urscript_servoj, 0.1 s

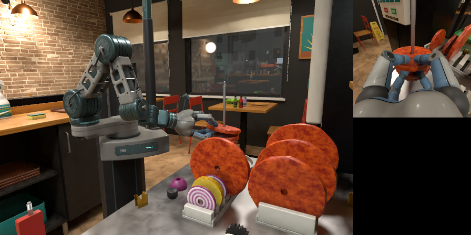R joints 65 -105 37 132 -63 -36 70, 300 326 165, 3 97 -25, 71 -20 -68, 20, tips 0 -19 155, 19 0 156, 0 20 155, -20 0 155. Torso joints 566. Base. Camera 1122 -96 382, -93 31 -19, 32 95 -3
servoj([1.1394, -1.8352, 0.6462, 2.3027, -1.1016, -0.6219, 1.2198])
rq_move(223)
set_thumb([0.000, -0.019, 0.155])
set_index([0.019, 0.000, 0.156])
set_middle([0.000, 0.020, 0.155])
set_ring([-0.020, 0.000, 0.155])
set_torso([0.566])
set_base([0.000, 0.000, 0.0000])

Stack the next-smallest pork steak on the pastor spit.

servoj([1.1400, -1.8344, 0.6501, 2.3006, -1.1063, -0.6211, 1.2164])
rq_move(246)
set_thumb([0.000, -0.006, 0.148])
set_index([-0.004, -0.001, 0.142])
set_middle([0.000, -0.001, 0.143])
set_ring([0.002, -0.001, 0.143])
set_base([0.000, 0.000, -0.0003])
